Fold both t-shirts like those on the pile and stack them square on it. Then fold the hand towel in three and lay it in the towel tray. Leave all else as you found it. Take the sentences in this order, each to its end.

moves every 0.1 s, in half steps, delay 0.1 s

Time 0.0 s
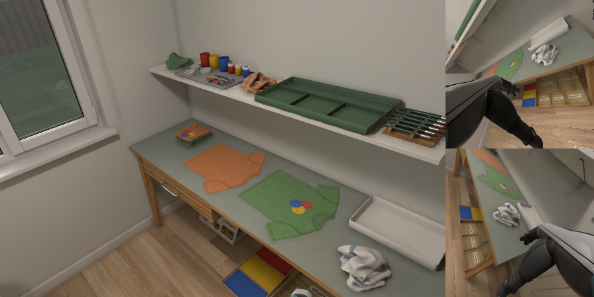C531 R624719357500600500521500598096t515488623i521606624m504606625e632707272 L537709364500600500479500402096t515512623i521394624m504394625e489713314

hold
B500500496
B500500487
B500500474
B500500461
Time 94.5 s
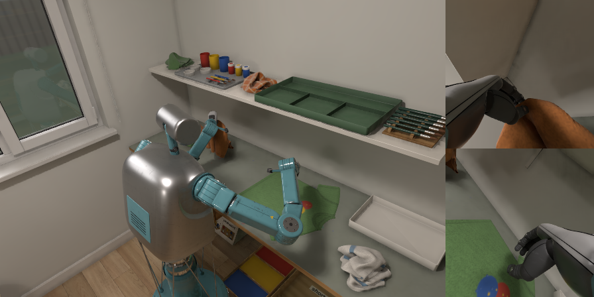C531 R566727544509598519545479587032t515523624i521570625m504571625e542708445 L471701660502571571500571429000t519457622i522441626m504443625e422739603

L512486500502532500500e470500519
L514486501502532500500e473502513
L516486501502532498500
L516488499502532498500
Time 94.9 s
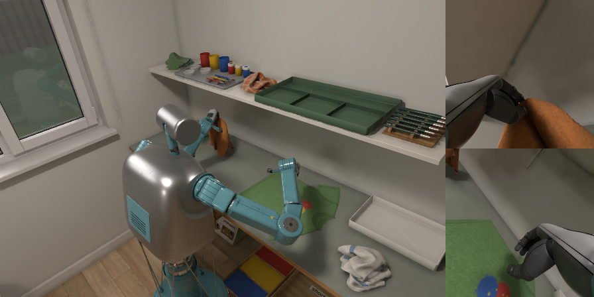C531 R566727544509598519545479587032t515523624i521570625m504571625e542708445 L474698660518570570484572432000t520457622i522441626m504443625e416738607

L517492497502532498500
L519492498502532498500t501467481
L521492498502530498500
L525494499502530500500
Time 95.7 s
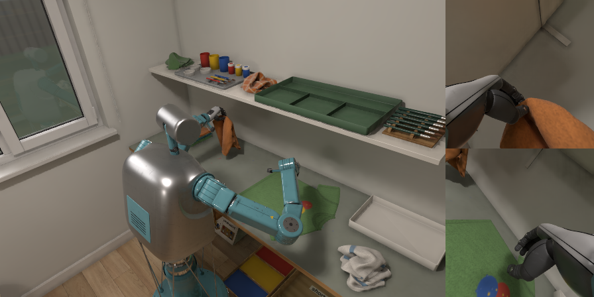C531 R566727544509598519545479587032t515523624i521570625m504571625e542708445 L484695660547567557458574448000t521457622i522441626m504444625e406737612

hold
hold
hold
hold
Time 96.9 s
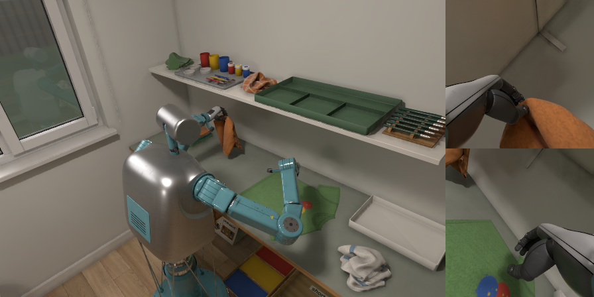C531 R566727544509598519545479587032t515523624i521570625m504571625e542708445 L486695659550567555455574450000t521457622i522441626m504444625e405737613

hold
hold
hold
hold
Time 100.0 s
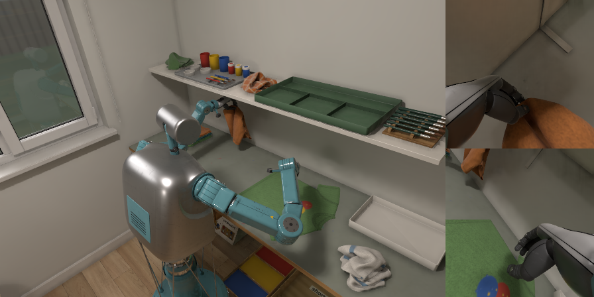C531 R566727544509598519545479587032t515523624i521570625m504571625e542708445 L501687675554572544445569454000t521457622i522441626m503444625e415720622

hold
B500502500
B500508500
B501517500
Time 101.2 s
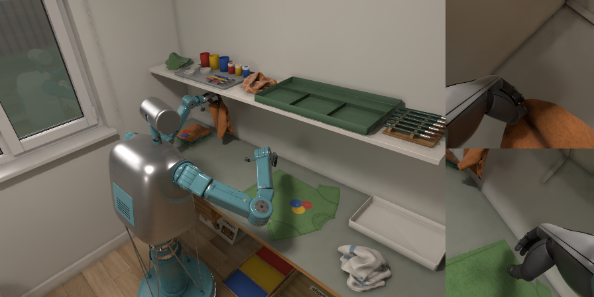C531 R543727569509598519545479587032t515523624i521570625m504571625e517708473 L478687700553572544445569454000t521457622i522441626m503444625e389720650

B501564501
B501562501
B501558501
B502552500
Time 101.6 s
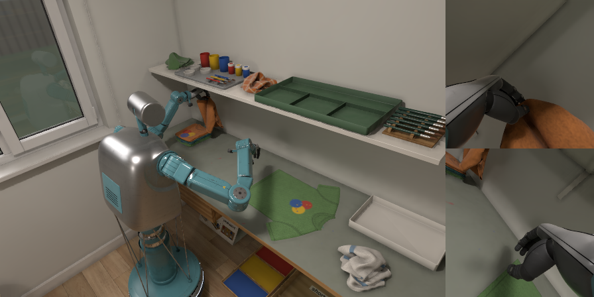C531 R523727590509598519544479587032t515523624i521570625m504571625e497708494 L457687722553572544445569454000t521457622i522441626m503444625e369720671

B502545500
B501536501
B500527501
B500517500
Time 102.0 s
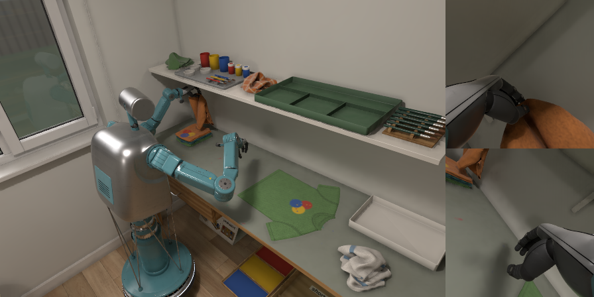C531 R507727609509598518544479587032t515523624i521570625m504571625e483708509 L440687740553572544445569453000t521457622i522441626m503444625e355720686

B500507500
hold
hold
hold
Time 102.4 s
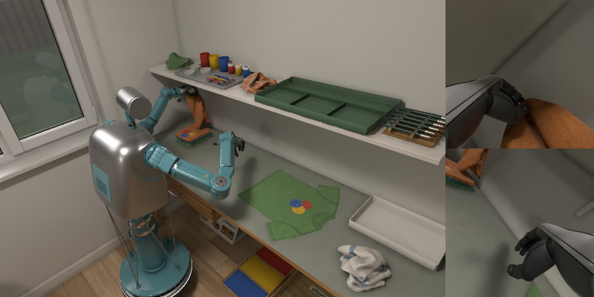C531 R504727612509598519544479587032t515523624i521570625m504571625e480708513 L437687743553572545445570453000t521457622i522441626m503444625e352720689

hold
hold
hold
hold
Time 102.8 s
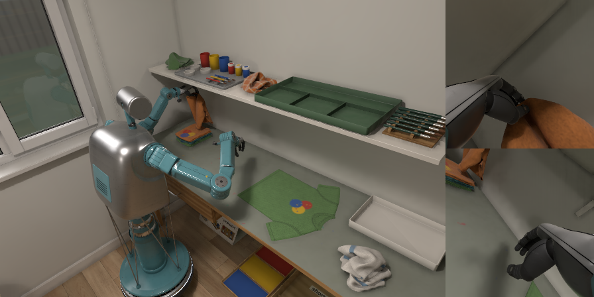C531 R504727611509598519544479587032t515523624i521570625m504571625e480708513 L437687743553572545445570453000t521457622i522441626m503444625e352720689

hold
hold
hold
hold
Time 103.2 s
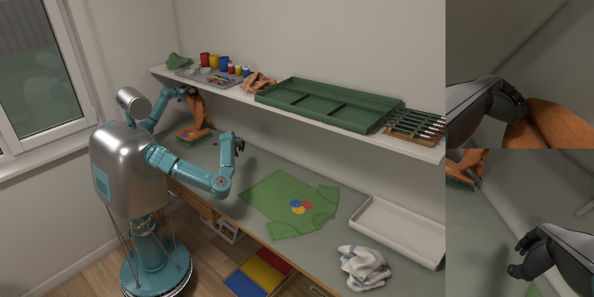C531 R504727611509598519544479587032t515523624i521570625m504571625e480708513 L437687743553572545445570453000t521457622i522441626m503444625e352720689

hold
hold
hold
hold
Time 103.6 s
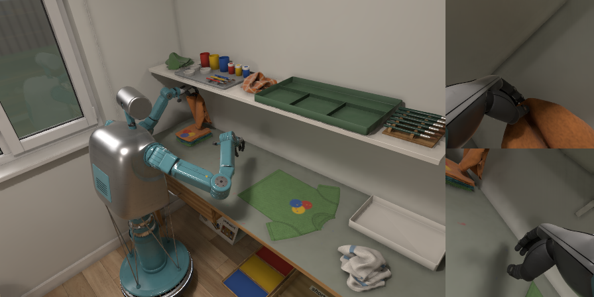C531 R504727612509598519544479587032t515523624i521570625m504571625e480708513 L437687743553572545445570453000t521457622i522441626m503444625e352720689

hold
hold
hold
hold
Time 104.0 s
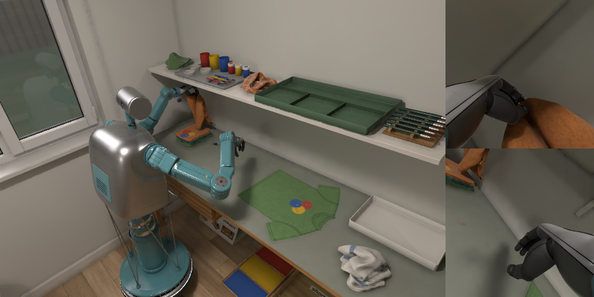C531 R504727612509598519544479587032t515523624i521570625m504571625e480708513 L437687743553572545445570453000t521457622i522441626m503444625e352720689

hold
hold
hold
hold
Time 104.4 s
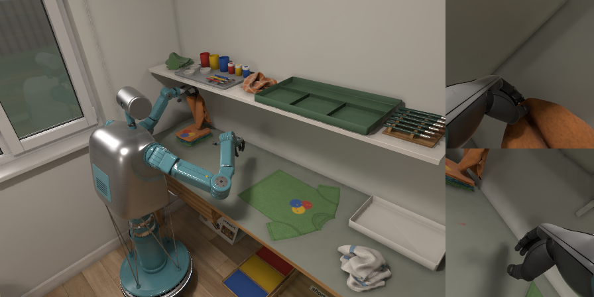C531 R504727612509598519544479587032t515523624i521570625m504571625e480708513 L437687743553572545445570453000t521457622i522441626m503444625e352720689

hold
hold
hold
hold
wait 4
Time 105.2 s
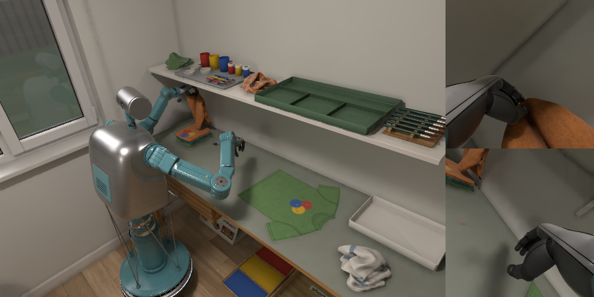C531 R504727612509598519544479587032t515523624i521570625m504571625e480708513 L437687743553572545445570453000t521457622i522441626m503444625e352720689

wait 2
R491500513502494500500 L514500511
R480500527504488499500 L528500522500502500500
R472498541509484498500 L540502534502504498500
R464496550511480498500 L545502541502504498500
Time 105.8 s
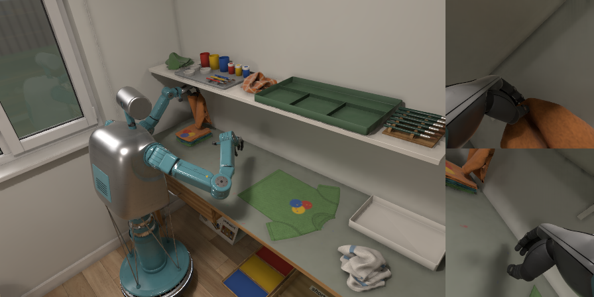C531 R502727614509598520540478589032t515523624i521570625m504571625e480709514 L440687745553572544445569454000t521457622i522441626m503444625e354719689

R459492555511478498500 L543504539502504498500
R456490557511478498500 L536502534503504496500
R456492557511476498500 L528504526503504496500
R460494557511476498500 L521508518502504498500
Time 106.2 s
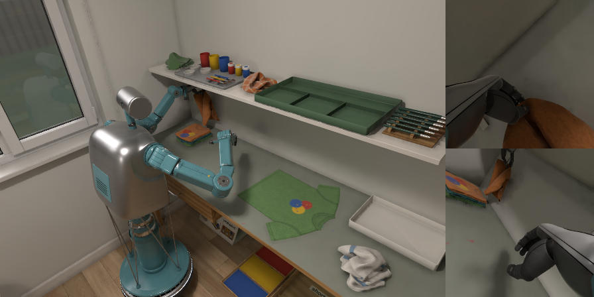C531 R493726626506596529526471592032t515523624i521570625m504571625e481714522 L449688753556571544445571456000t521457622i522441626m503444625e359713690

R462496558510478500500 L512512511
R460496557510478500500 L506516503500502502500
R460494557513476498500 L502522500498500502500
R460494557513476498500 L502528502498500502500
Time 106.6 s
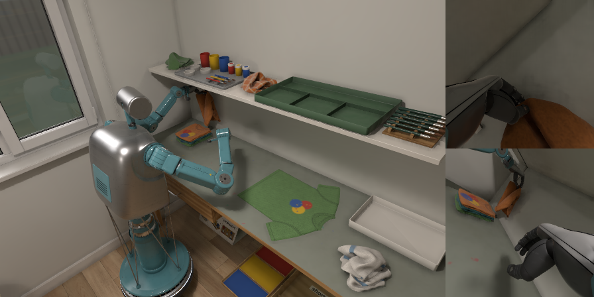C531 R485724638502593536510464593032t515523624i521570625m504571625e481718533 L452690755557570543444571458000t521457622i522441626m503444625e361711690

R462492558513478498500 L502536502
R463494556511478498500 L502538502500500502500
R467496544509482498500 L502534500498500502500
R475498532506486499500 L500528500i497530485
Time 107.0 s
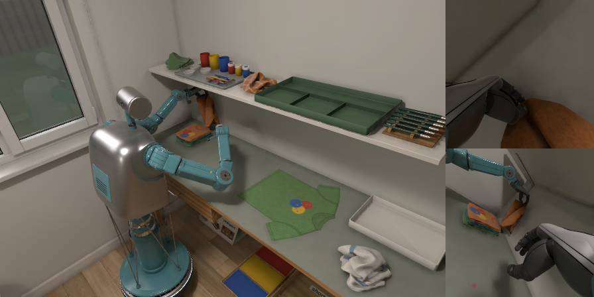C531 R476723651496590544494456590032t515523624i521570625m504571625e480721543 L453697756556571542443570457000t521457622i522441626m503444625e360714689

R486498518 L500514500
R495498505502498500500
hold
hold
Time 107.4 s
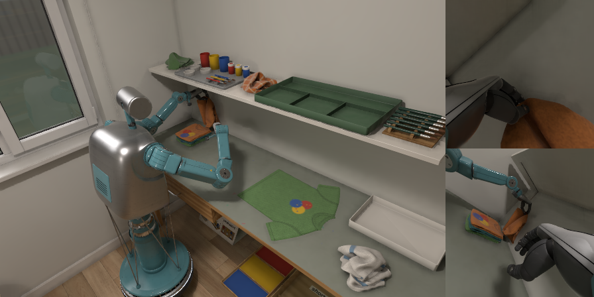C531 R473722655494589546488454588032t515523624i521570625m504571625e480721547 L453701756556572542443570457000t521457622i521441626m503445625e360715688

hold
hold
hold
L500500498
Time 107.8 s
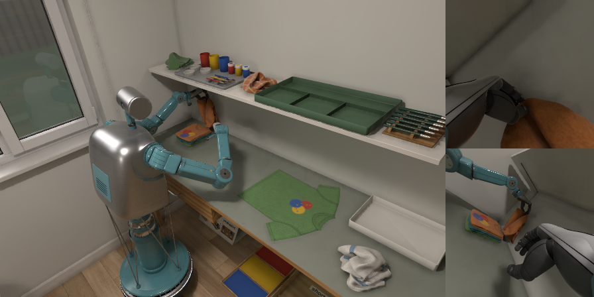C531 R473722655494588546488453588032t515523624i521570625m504571625e480722547 L453701756556572542443569457000t521457622i521441626m503445625e360715688

hold
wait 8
L493500495497500504500
L486500487495500507500
L479502482494500511500
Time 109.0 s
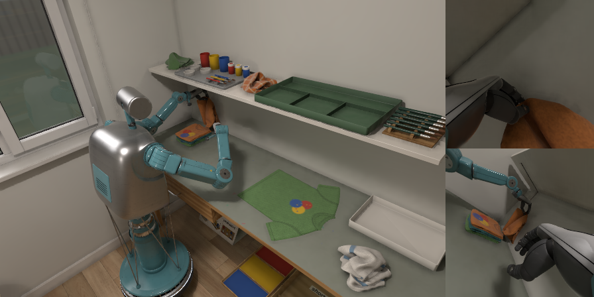C531 R473722655494588546488453588032t515523624i521570625m504571625e480722547 L452701755555573541442569456000t521457622i521441626m503445625e360716688

L476504479491500513500
L474504477489500514500t500466480
L474502475489500514500
L475500473489500514500m501513493
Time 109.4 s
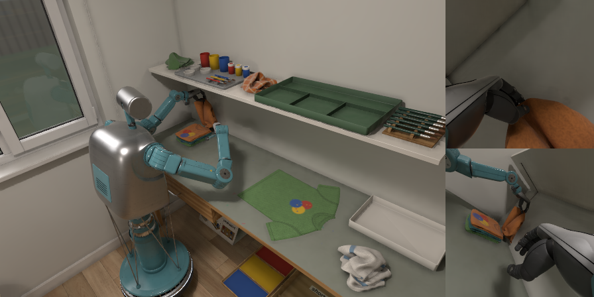C531 R473722655494588546488453588032t515523624i521570625m504571625e480722547 L448702751549578537437562453000t521457622i521441626m503445625e357717689

L475502473489500514500
L475504473489500514500m502513493
L477504473489502514500
L477502473489502514500
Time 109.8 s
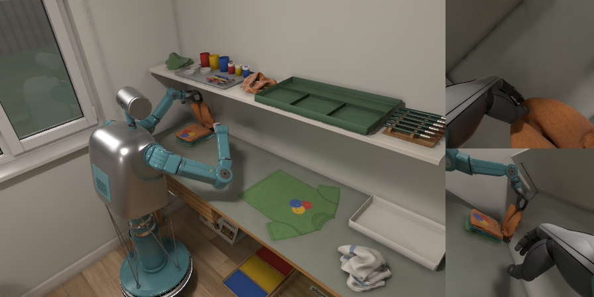C531 R473722655494588546488453588032t515523624i521570625m504571625e480722547 L442703745540586530431550448000t521457622i521441626m503445625e355716690

L476500475491500515500
L480502480491500513500
L487502485492500509500
L493502493497500506500
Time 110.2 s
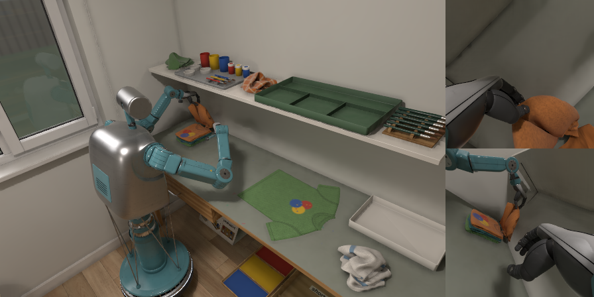C531 R473722655494588546488453588032t515523624i521570625m504571625e480722547 L436704739532592524427540445000t521457622i521441626m504445625e353715691

hold
L500500500500500502500
hold
hold
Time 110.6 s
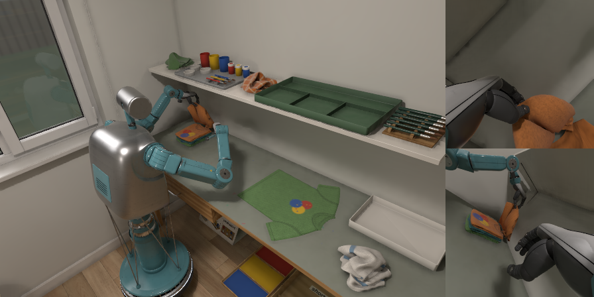C531 R473722655494588546488453588032t515523624i521570625m504571625e480722547 L435704738529593523426537444000t521457622i521441626m504445625e353715691

hold
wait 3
L491502492498500502500
L481506484495500503500
L472510476495500505500
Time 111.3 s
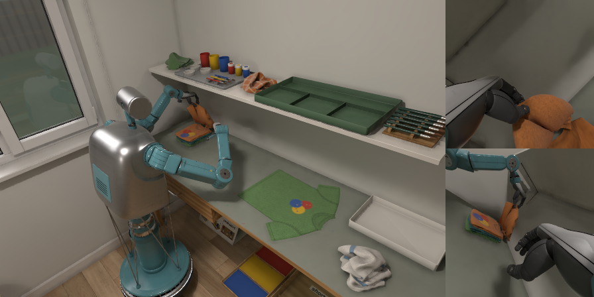C531 R473722655494588546488453588032t515523624i521570625m504571625e480721547 L434705737528593522425536444000t521457622i521441626m504445625e353715691

L467516469495500507500
L468520467492500509500
L471522470492500509500
L473524472492500509500
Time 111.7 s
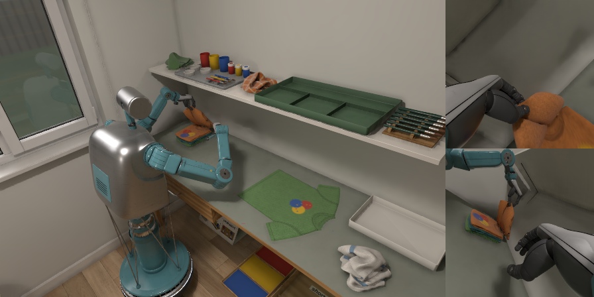C531 R473722655494588546488453588032t515523624i521570625m504571625e480722547 L428708732524595519424531443000t521457623i521441626m504445625e349718691

L475526473492500509500
L477526473493500507500
L476528475495500507500
L474530475495500507500
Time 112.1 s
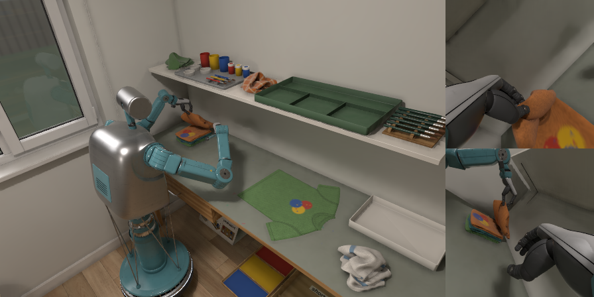C531 R473722655494588546488453588032t515523624i521570625m504571625e480722547 L422714725519597513422523441000t521457623i521442626m504445625e345722690

L476534477495502507500
L478536477495502507500
L481536480495500507500
L485532483495500507500
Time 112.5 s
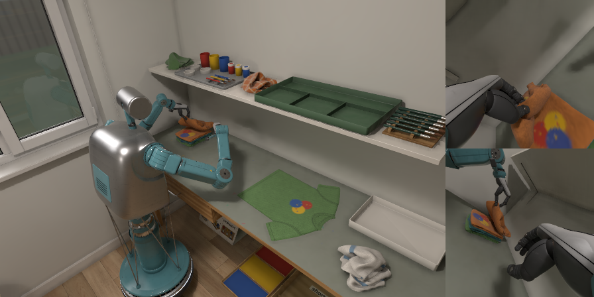C531 R473722655494588546488453588032t515523624i521570625m504571625e480722547 L417721720514598510421517441000t521458623i521442626m504445625e340726688

L488526487
L493514493497500504500
hold
L500500500
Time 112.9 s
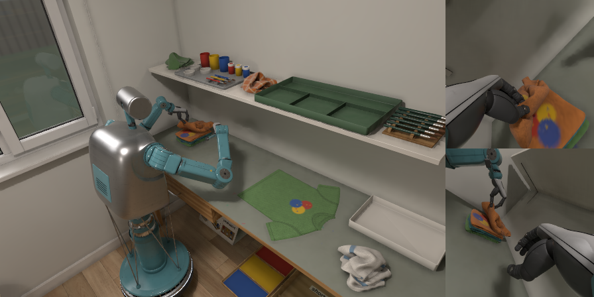C531 R473722655494588546488453588032t515523624i521570625m504571625e480722547 L415725717511599508421513441000t521458623i521442626m504445625e338729687

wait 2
L496504497500504500500
L491510494500510500500
L485518493500516502500
L483524491500520502500
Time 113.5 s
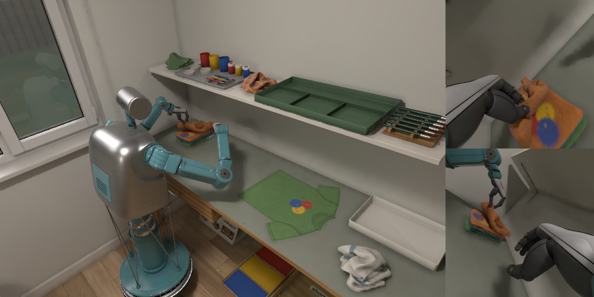C531 R473722655494588546488453588032t515523624i521570625m504571625e480721547 L414726717511599507419513443000t521458623i521442626m504445625e336729687

L483524491498522502500
L485522491498522502500
L487522493500520502500
L489522494500520502500
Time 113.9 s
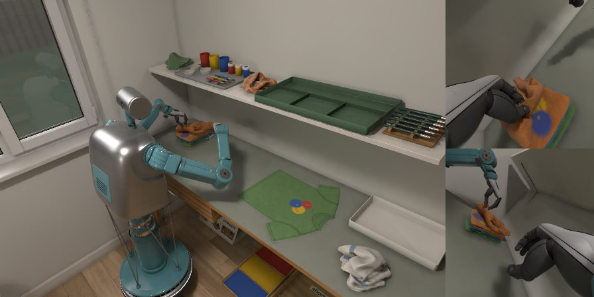C531 R473722655494588546488453588032t515523624i521570625m504571625e480722547 L411731715511599505412512455000t521458623i521442626m504445625e330731686

L491524494498520502500
L491524494498520502500
L493528495500518502500
L495528495500518502500
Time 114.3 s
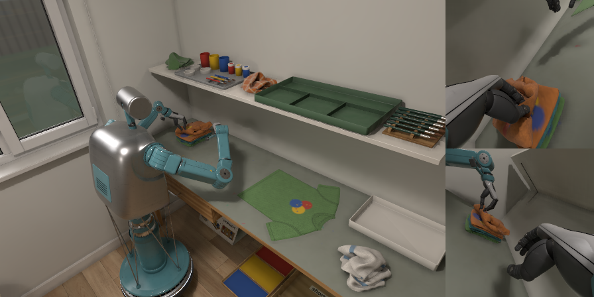C531 R473722655494588546488453588032t515523624i521570625m504571625e480722547 L408736714510599503405511470000t522457623i521442626m504445625e326732685

L497524495500514502500
L496518497500510502500
L498510498500506502500
hold
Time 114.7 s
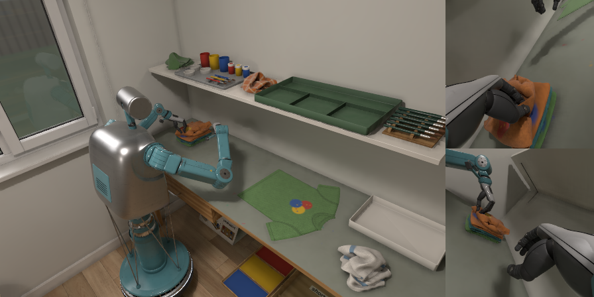C531 R473722655494588546488453588032t515523624i521570625m504571625e480722547 L407741713509600502403510480000t522457623i521442626m504446625e324733684

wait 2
Lt499467481i498528486
Lt497479490i498519491m500506496
L500502498t494501500i500503498m500496500
L500502498500498500500t494507502i502500500m500496501
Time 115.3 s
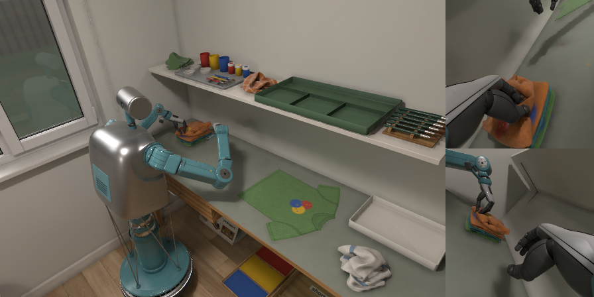C531 R473722655494588546488453588032t515523624i521570625m504571625e480722547 L407742713509600502402509481000t521458623i519442626m504446624e324733684

L500500498t494514502i503494500m500491501
L500500498500498500500t495509501i502497500m500495501
L500500500500498500500t497512500i501493500m500493500
L498498500500496500500t499502500i500499500m500499500
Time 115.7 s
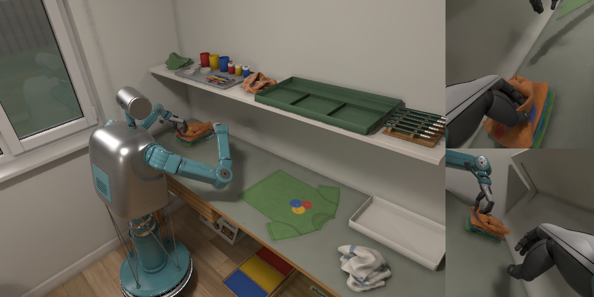C531 R473722655494588546488453588032t515523624i521570625m504571625e480721547 L407742712509600502403509479017t515469625i521438625m504437626e324733684

L498492500500492500500t501504500i499494500m500495500
L496484497500486500500t501508500i499491500m500491500
L495468495500482498500t501508500m500491500
L493454495500480498500i500495500
